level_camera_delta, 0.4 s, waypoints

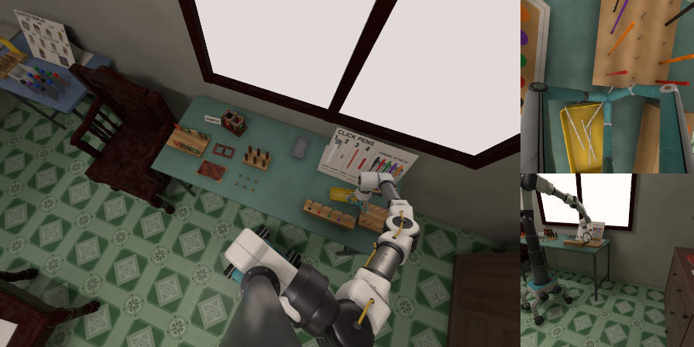R 561 1272 292, 21 96 -20, -69 0 -72, 0, tips 0 -5 168, 5 4 169, -7 4 169. Base. Head 39 69. Camera 2039, 0 93 36, 100 0 0

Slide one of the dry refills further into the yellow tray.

R500500500500500500499t500503498i497497496m504497496 B500500500
